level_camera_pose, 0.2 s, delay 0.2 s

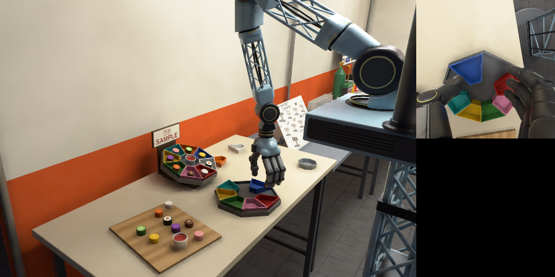R 237 628 1264, 2 100 -2, 50 -3 -86, 91, tips 0 -58 176, 30 56 178, 0 56 178, -30 56 178. Camera 717, 0 34 94, 100 -1 0
R559657566502600498550497414091t500500500i500500500m500500500r500500500

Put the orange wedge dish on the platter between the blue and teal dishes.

R559656582501600497523497403090
